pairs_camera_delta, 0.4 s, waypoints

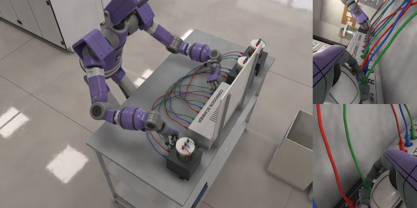R 94 231 1472, 32 94 11, 56 -29 77, 0, tips 20 36 106, 19 56 106, 7 45 63, -10 43 56. L 352 -69 1702, 34 92 19, 57 -36 74, 0, tips 20 -36 105, 19 -57 107, 6 -45 63, -10 -43 56. Base. Camera 1331, -3 -63 -78

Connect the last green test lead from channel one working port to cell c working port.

R: position x=+2 y=+0 z=-3 rotation rx=-0.1 ry=+0.6 rz=+0.0 thumb thumb_x=+1 thumb_y=+11 thumb_z=-7 index index_x=+2 index_y=-11 index_z=-6 middle middle_x=+0 middle_y=+0 middle_z=+0 ring ring_x=+0 ring_y=+0 ring_z=+0 | L: position x=+2 y=-1 z=-1 rotation rx=-0.3 ry=-0.3 rz=-0.5 grip=+1 thumb thumb_x=+0 thumb_y=-11 thumb_z=-6 index index_x=+2 index_y=+10 index_z=-6 ring ring_x=+0 ring_y=+0 ring_z=+0 | base forward=+0 left=+0 turn_left=+0.0
